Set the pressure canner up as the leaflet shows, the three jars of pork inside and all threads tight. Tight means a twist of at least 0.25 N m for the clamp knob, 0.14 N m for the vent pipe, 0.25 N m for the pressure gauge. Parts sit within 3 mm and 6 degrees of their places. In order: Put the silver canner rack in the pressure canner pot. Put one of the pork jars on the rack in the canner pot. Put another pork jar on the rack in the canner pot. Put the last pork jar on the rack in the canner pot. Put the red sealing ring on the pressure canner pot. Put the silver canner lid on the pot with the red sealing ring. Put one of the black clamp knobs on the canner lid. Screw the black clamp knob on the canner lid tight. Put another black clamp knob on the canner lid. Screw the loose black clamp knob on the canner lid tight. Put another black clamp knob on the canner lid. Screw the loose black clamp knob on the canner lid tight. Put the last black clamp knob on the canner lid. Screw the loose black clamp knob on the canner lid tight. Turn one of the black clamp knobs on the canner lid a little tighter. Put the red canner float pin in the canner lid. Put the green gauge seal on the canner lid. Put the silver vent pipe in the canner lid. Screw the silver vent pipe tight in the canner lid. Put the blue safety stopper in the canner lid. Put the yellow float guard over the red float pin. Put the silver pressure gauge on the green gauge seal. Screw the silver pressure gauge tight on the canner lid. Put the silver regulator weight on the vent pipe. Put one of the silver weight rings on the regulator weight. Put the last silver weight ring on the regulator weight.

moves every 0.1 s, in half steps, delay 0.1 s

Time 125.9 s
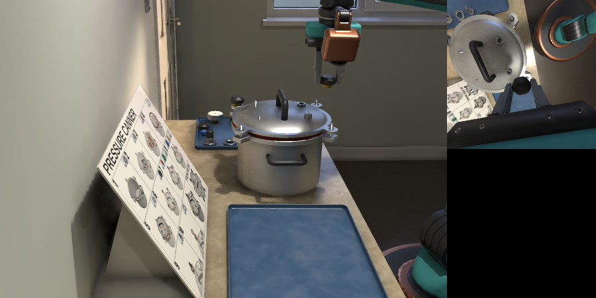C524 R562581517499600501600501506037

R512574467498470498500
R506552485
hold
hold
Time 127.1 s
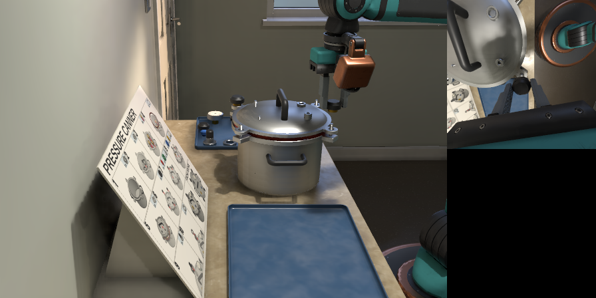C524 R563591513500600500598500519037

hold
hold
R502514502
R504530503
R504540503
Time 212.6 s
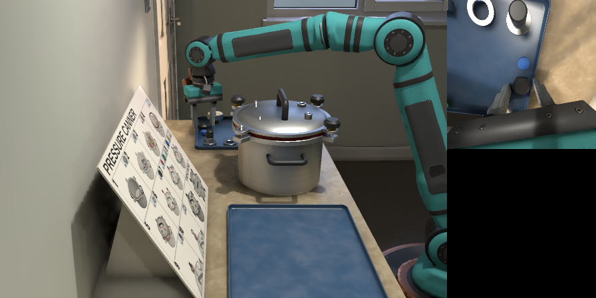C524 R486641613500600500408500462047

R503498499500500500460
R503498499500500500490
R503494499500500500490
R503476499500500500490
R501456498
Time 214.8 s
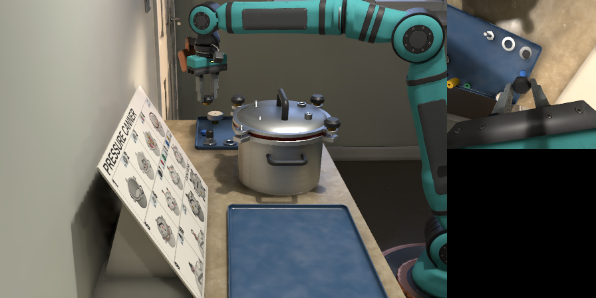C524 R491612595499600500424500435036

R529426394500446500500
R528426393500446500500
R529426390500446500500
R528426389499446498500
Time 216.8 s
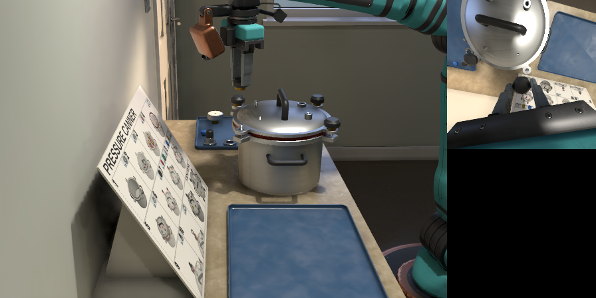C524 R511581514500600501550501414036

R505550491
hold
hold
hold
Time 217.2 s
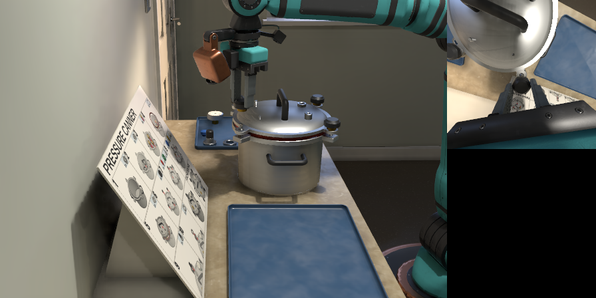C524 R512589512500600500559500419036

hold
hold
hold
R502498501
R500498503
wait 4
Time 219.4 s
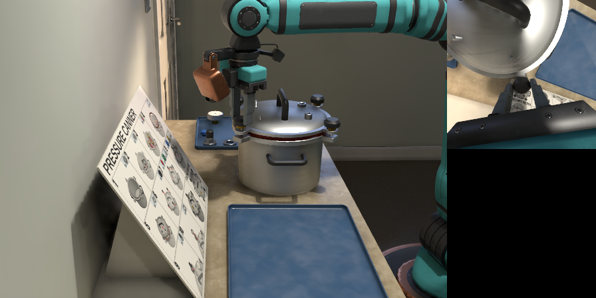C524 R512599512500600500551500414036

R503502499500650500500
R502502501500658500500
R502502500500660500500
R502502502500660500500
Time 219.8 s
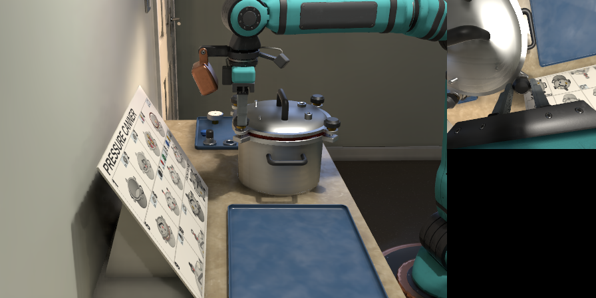C524 R512599512500600500479500402036

R503502501500662500500
R503502501500662500500
R504502502500662500500
R503502502500662500500
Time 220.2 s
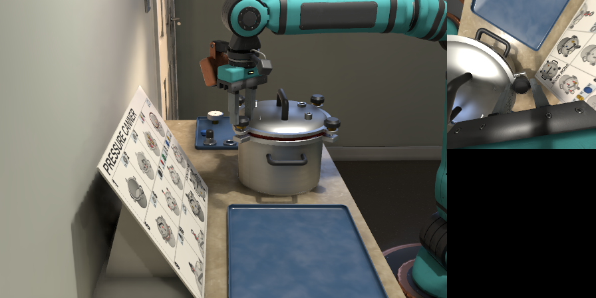C524 R512599512500600500414500449036

R504502502500662500500
R502502500500662500500
R502502502500662500500
R502502502498662500500
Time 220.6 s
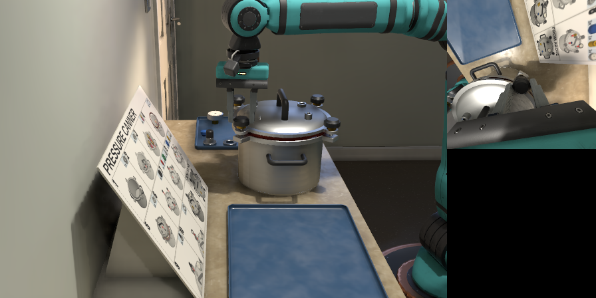C524 R511599512500600500404499529036

R503502501498654501500
R504502502500616500500
hold
hold
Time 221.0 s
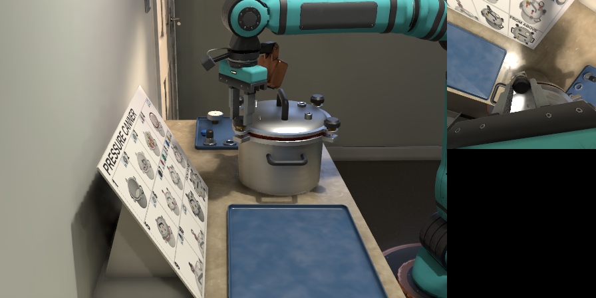C524 R511599512499600500449499586036

hold
hold
hold
R504502502499502497514
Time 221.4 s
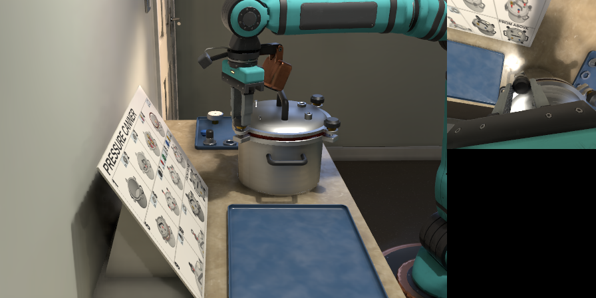C524 R511599512499600500456499590036

R504502502499502497511
hold
R502498501500500500500
hold
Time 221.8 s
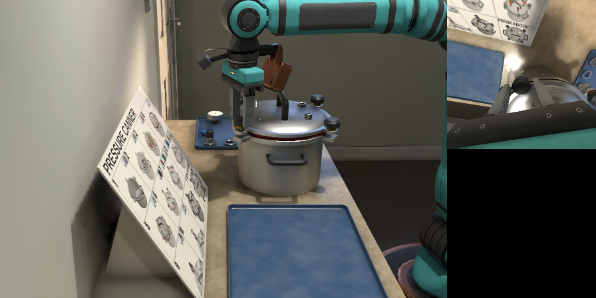C524 R511600512500600500456500590047

R502502501
R502506501500492500500
R502506501500456500500
R502504501500412500500
R502500501500374500500
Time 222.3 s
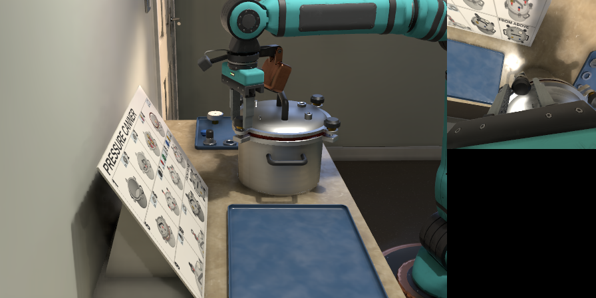C524 R511601512500600500448500585047

R503498500500354500500
R503496500500346500500
R503496501501344502500
R503496501501342502500
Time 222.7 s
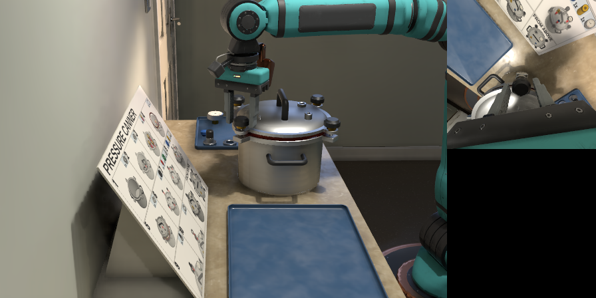C524 R511601512500600500404500529047

R502498502500342502500
R502498500500342500500
R502498500500342500500
R502498501500344500500
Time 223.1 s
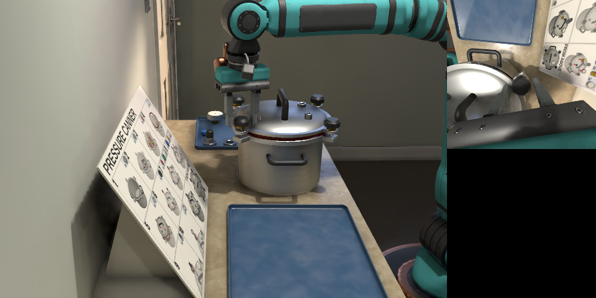C524 R511601512500600500413500450047

R504498501500344500500
R504498502500344500500
R503498501500342500500
R503498501500342500500
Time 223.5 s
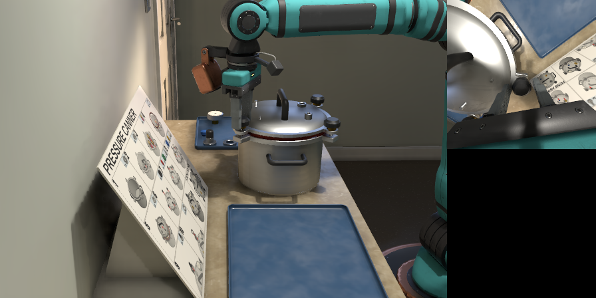C524 R512601512500600500476500403047

R502498500500342500500
R502498500500342500500
R502496501500342500500
R502496501500342500500
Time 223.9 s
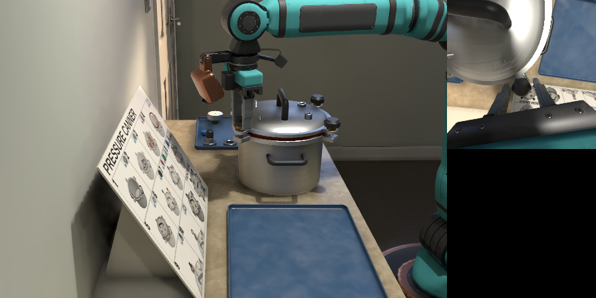C524 R512601512500600501555501416047

R502498501500344500500
R501498502499344498500
R501498502499344498500
R501498502499342498500
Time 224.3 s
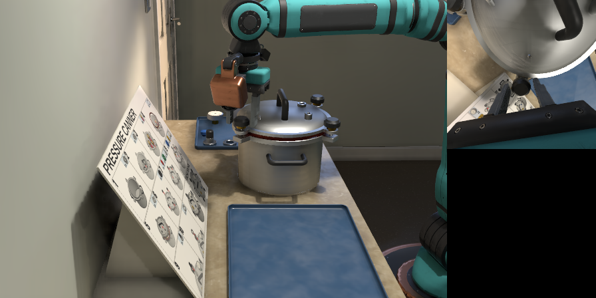C524 R512601512500600500598500482047

R502498500500342500500
R502498500500342500500
R502496501500350500500
R502496501500388500500
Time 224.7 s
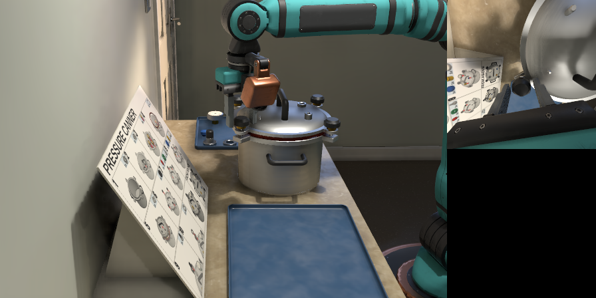C524 R512601512500600500580500559047

R501498501500432500500
hold
R503498501
hold
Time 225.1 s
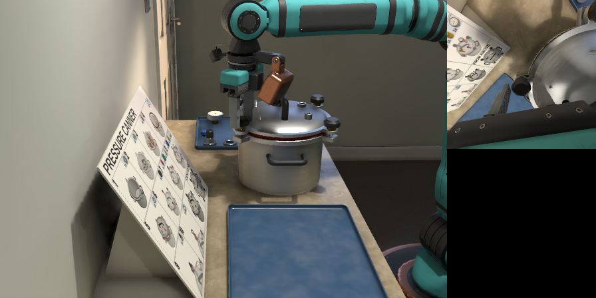C524 R512601512500600500552500586047

hold
R503498501500500500460
R503498501500500500460
R503498501500500500460
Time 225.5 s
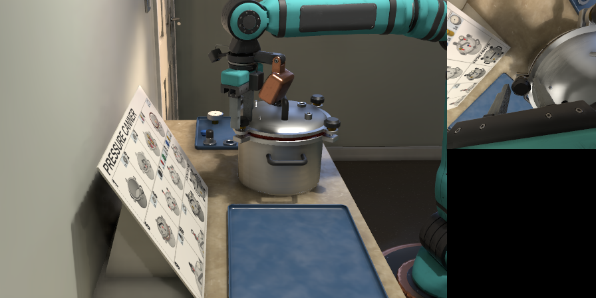C524 R512601512500600500551500586036

R501498502500500500490
R501498502500508500490
R501496502500546500490
R501496502500590500500
R501496502500628500500
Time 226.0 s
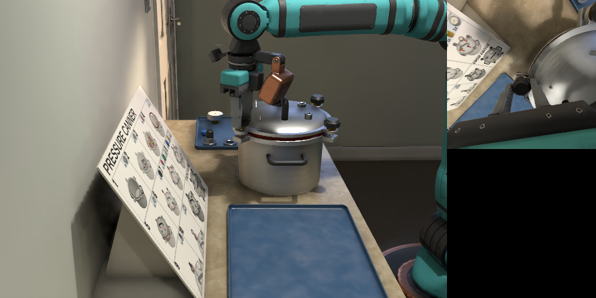C524 R512601512500600500559500581036

R501496502500646500500
R502496501500654500500
R502496501500656500500
R502496501500658500500
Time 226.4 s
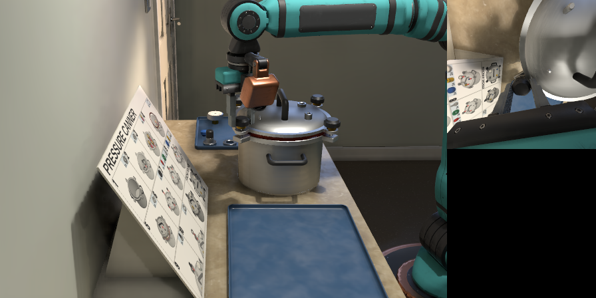C524 R512601512500600500598500521036

R502496502500658500500
R502496502500658500500
R503498501500658500500
R503496501500658500500
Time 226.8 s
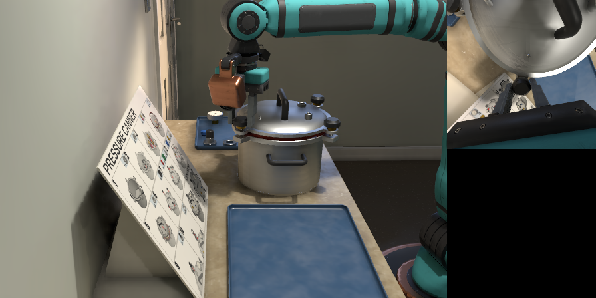C524 R511601512500600500582500443036

R503496500500658500500
R503496502500658500500
R504496502500658500500
R504496501500658500500
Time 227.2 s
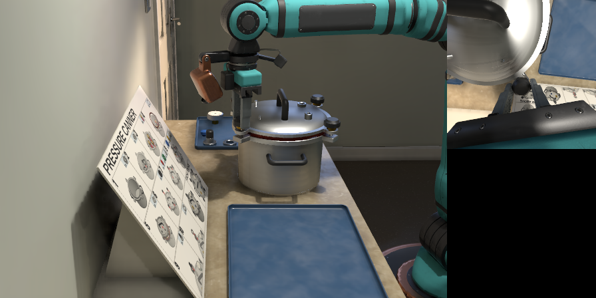C524 R511601512500600500514500401036

R502496500500656500500
R502496502500656500500
R503496501500656500500
R503496501500658500500
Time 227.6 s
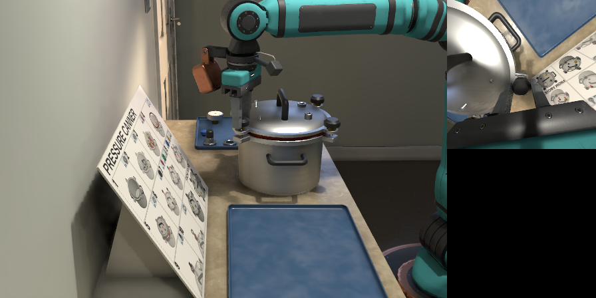C524 R511601512500600500438500421036

R503496500500658500500
R503496499500658500500
R502496501500658500500
R502496500500658500500
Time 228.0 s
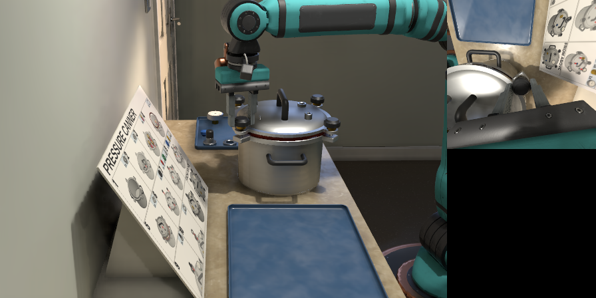C524 R511601512500600500400500491036

R502496500500658500500
R502496500500658500500
R502496499500650500500
R502496499500612500500
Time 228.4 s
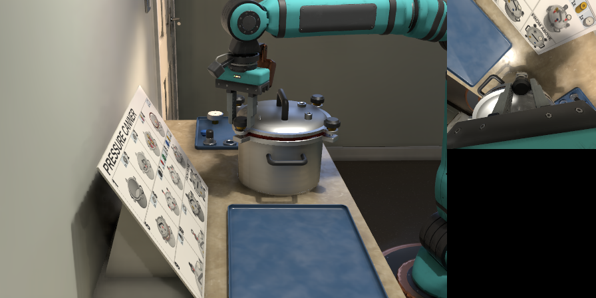C524 R511601512500600500425500566036

hold
R501494498500530500500
hold
hold
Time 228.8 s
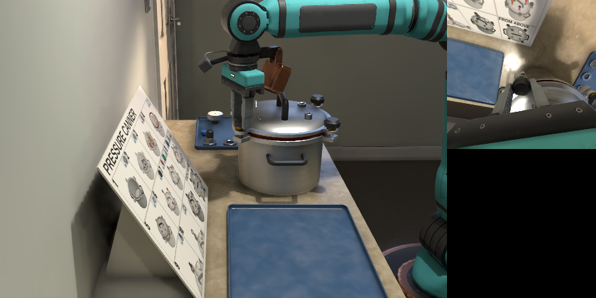C524 R512601512500600500456500590036

hold
hold
R503494499499500502514
R503494499499500502511
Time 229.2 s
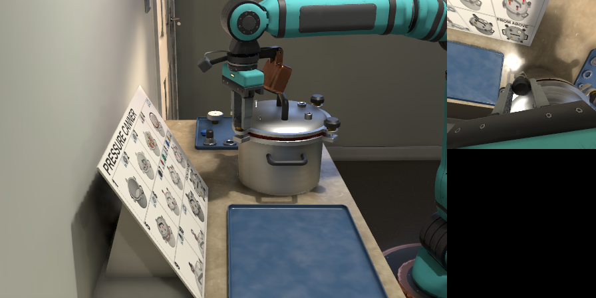C524 R511601512500600500457500590038

R502496501
hold
R502500501500492500500
R502498501500454500500
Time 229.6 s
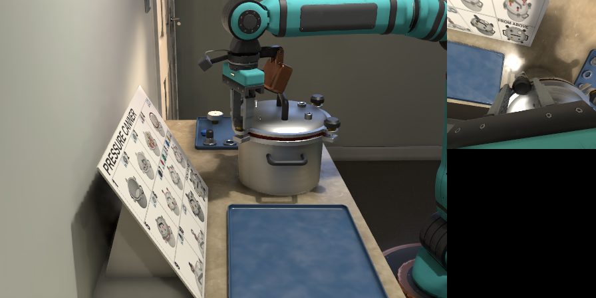C524 R511601512499600500457500590047

R502498501500408500500
R502498501500370500500
R502498501500352500500
R503498500500344500500
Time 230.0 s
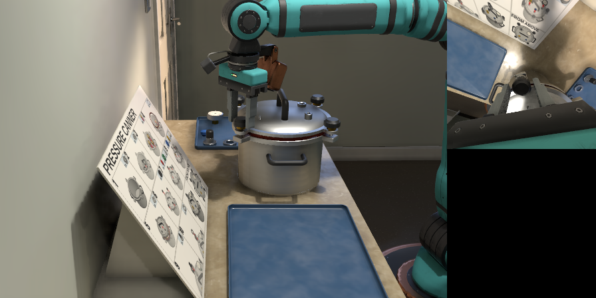C524 R511601512500600500423500563047

R503498501500342500500
R503498501500342500500
R502498502502342500500
R502498502502342502500
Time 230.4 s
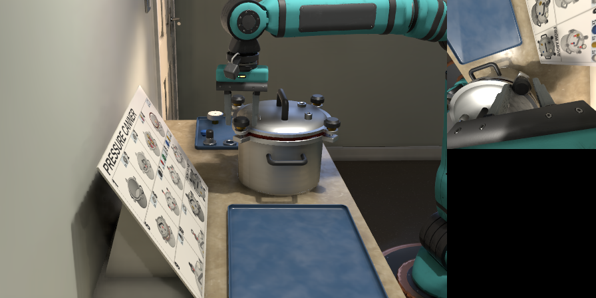C524 R511601512500600500401500487047

R502498500500340502500
R502498501499340502500
R502496501500340500500
R503498500500342500500
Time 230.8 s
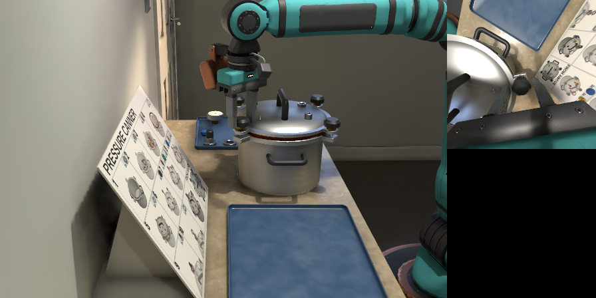C524 R511601512500600500442500419047

R503498501500342500500
R503498501500342500500
R502496502500340500500
R502496502500340500500
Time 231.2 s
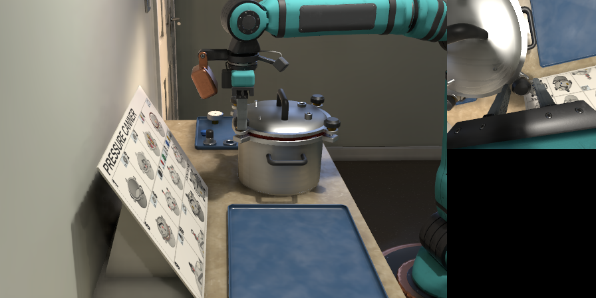C524 R512601512500600500520500402047

R502496501500340500500
R502498501500342500500
R503498500500342500500
R503498500500342500500
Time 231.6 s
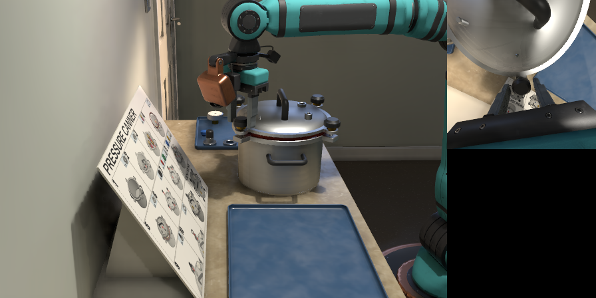C524 R512601512500600500585500448047

R503498501500340500500
R502498501500340500500
R502498500500340500500
R502496500500342500500
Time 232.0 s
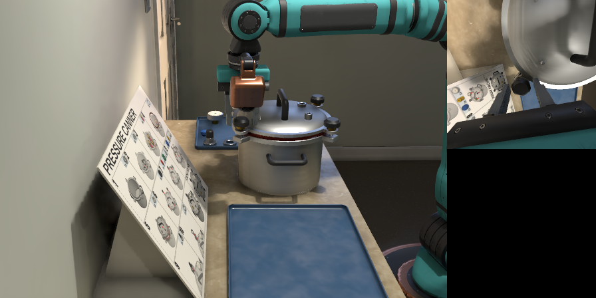C524 R512601512499600500596501527047

R502496501501342498500
R502496501501342498500
R501498501501348499500
R500498500500386500500
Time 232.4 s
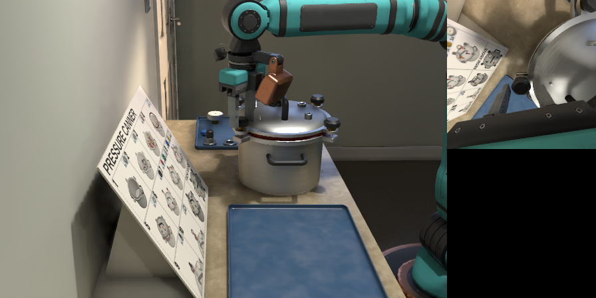C524 R512601512500600500546500589047

R502498499
R502498500500470500500
hold
hold
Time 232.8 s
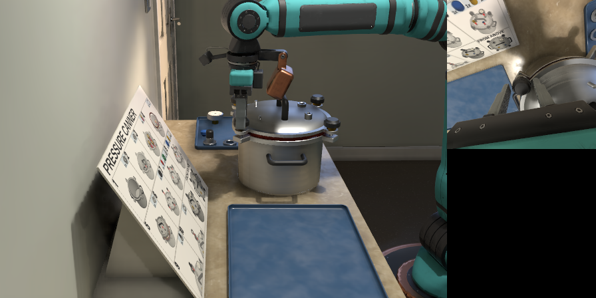C524 R512601512500600500508500600047

hold
hold
R502498502500500500460
R502498502500500500460
R502498502500500500460
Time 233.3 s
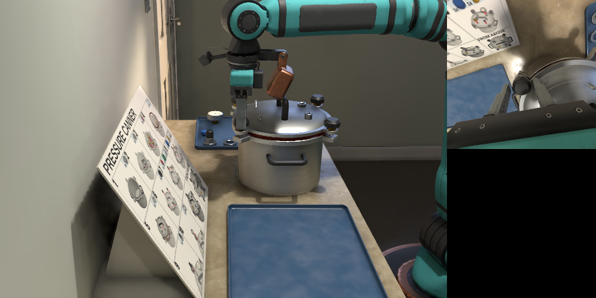C524 R512601512500600500507500600037

R502498500500500500490
R502498500500524500490
R502498500500568500490
R502498500500612500500
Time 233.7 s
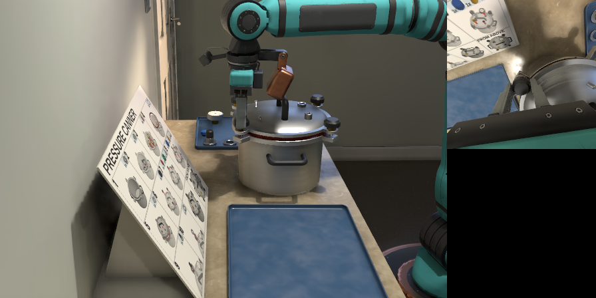C524 R512601512500600500517500599036

R502498500500640500500
R503498501500652500500
R501498502498656501500
R501498502498658501500
